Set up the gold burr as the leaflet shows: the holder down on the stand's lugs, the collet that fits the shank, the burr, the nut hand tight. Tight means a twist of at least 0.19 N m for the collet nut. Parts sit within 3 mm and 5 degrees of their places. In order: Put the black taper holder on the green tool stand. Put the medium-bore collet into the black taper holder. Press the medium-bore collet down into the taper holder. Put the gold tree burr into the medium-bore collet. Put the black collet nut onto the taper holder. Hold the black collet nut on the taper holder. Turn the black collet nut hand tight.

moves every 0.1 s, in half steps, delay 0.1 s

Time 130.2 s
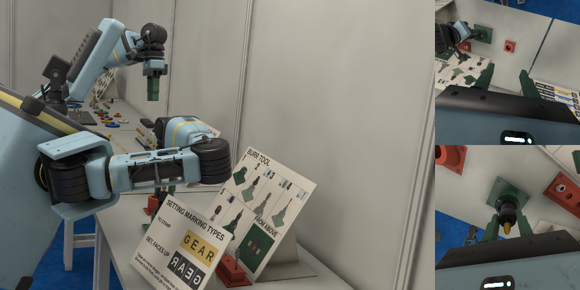C512 R471625623500600500590500457035e504574554 L450559678506599485463516592055e382546699

hold
hold
R502500499500512500500
R502500499500528500500e500502500
R500500500500544500500
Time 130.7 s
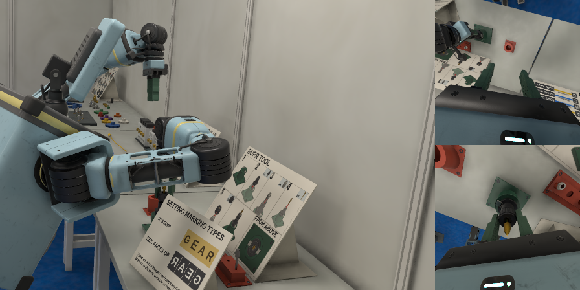C512 R471625623500600500587501451035e504574554 L450559678506599485463516592055e382546699

R500500500500560500500
R500500500500578500500e497490502
R500500500500590500500
R500500500500592500500e499492498
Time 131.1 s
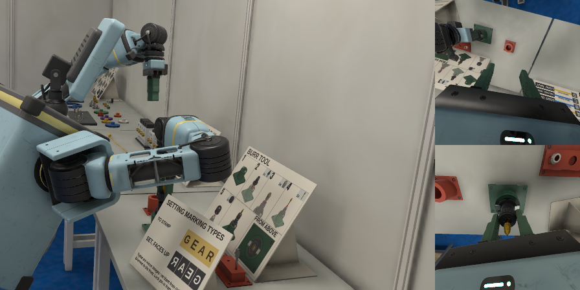C512 R470625623500600501552501415035e504572554 L450559678506599485463516592055e382546699

R500500500500594500500
R500500500500594500500e497488500
R500500500498594501500
R500500500500596500500e497490500
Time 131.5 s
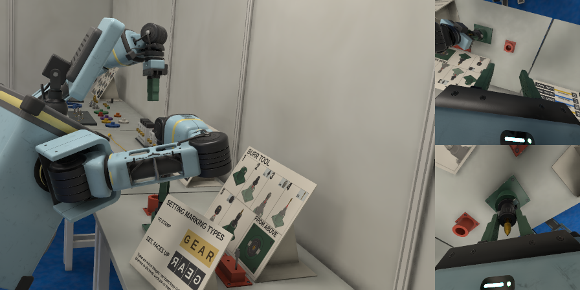C512 R470625623500600500484500401035e503570553 L450559678506599485463516592055e382545699

R500500500500596500500
R500500500500594500500
R500500500500594500500e497488500
R501500502501594502500
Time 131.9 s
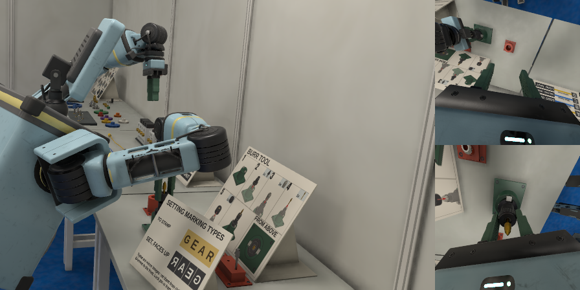C512 R470625623500600500422500437035e502566553 L450559678506599485463516592055e382546699

R501500502501594502500
R501500502500594500500e496488501
R501500502500594500500
R501500502500596500500
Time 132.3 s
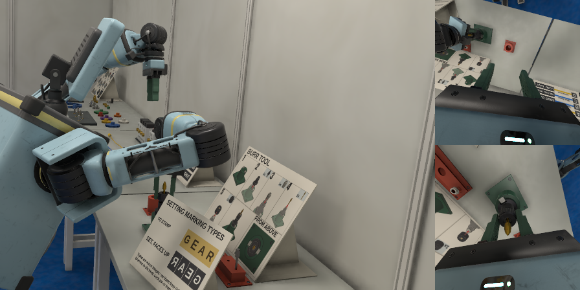C512 R470625623500600500400500504035e502564553 L450559678506599485463516592055e382546699

R500500500500596500500e496486498
R501500502500594500500
R501500502500594500500
R501500502501594502500e494486499
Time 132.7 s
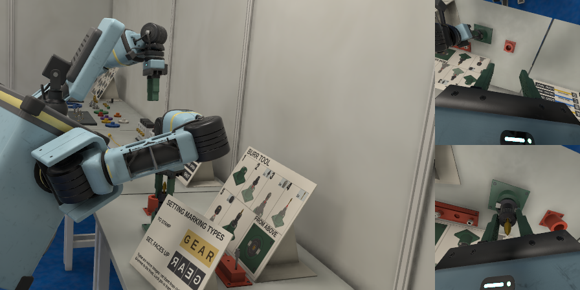C512 R470625623500600500428500569035e500560553 L450559678506599485463516592055e382546699

R501500502501594502500
R501500502500594500500e494486499
R501500502500592500500
R503500500500582500500
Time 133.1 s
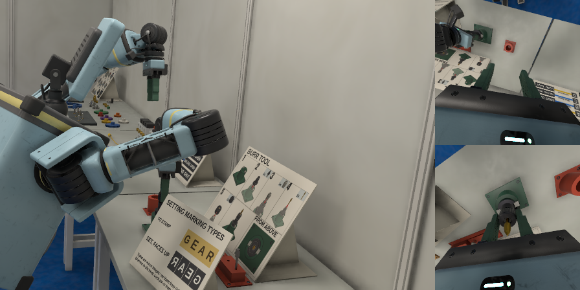C512 R470625623500600500491500600035e499557553 L450559678506599485463516592055e382546699

R503500500500570500500
R502500499502552499500e496492498
R500500500502534499500
R503500500500518500500
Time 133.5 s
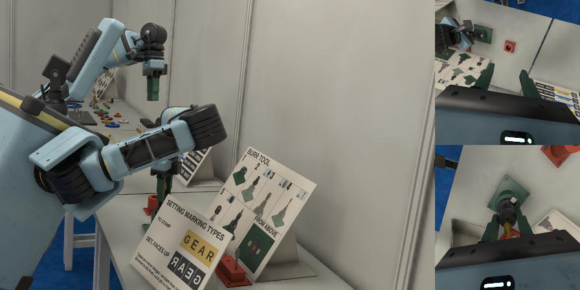C512 R471625623500600500537500593035e497553553 L450559678506599485463516592055e382546699

hold
hold
hold
R502500499500498500515
R500500500500498500509
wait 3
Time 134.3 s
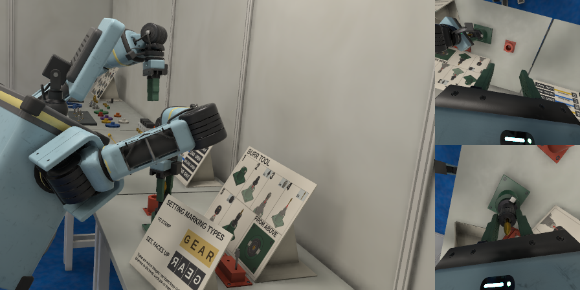C512 R471625623499600500542500591035e497553553 L450559678506599485463516592055e382546699

hold
hold
hold
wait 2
R500500500500488500500
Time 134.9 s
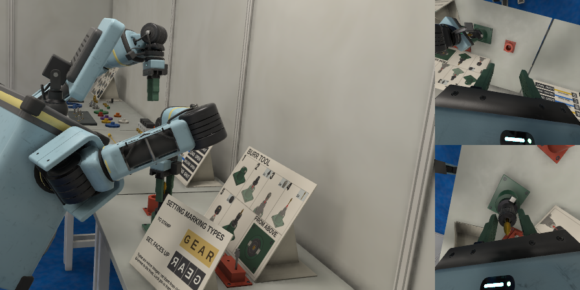C512 R471625623500600500541500591044e497553553 L450559678506599485463516592055e382546699

R500500500500474500500
R500500500500456500500
R500500500500440500500e509518499
R500500500500424500500
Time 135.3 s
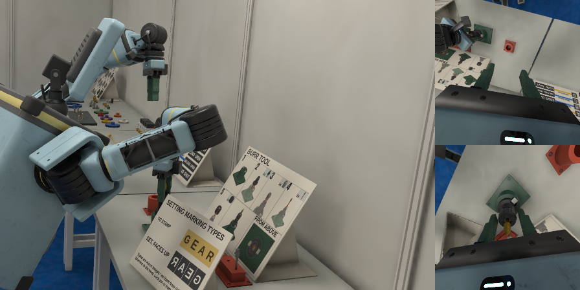C512 R471625623500600500517500599044e498554553 L450559678506599485463516592055e382546699

R500502500500412500500
R500502500502406499500e507518500
R500500500502406499500
R500500500500406500500e508522501
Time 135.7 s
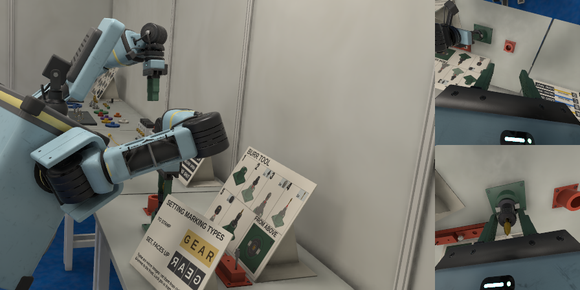C512 R470626624500600501452499588044e499558553 L450559678506599485463516592055e382546699

R500500500500406500500
R500500500500406500500
R500500500499406498500e506514501
R500500500499406498500
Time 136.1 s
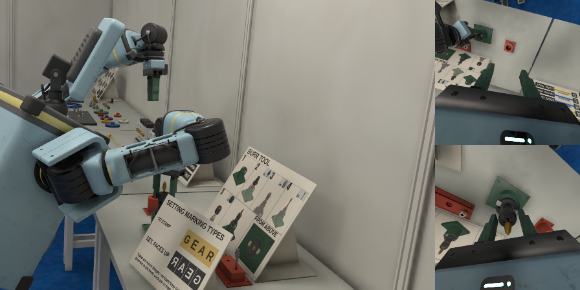C512 R470625623500600501406500534044e501561553 L450559678506599485463516592055e382546699

R500500500500406500500e506518501
R500500500500406500500
R500500500500406500500e504514502
R500500500500404500500
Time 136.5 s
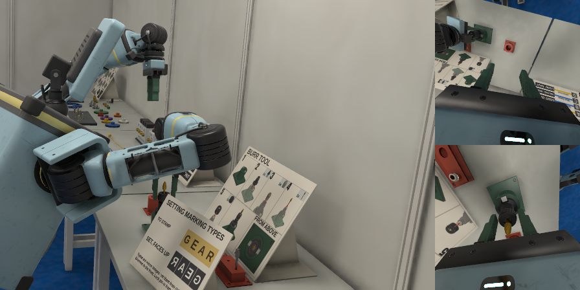C512 R470625623500600500407500464044e502565553 L450559678506599485463516592055e382546699

R500502500500404500500e506518501
R500500500500406500500
R500500500500406500500e504516502
R500500500502406499500
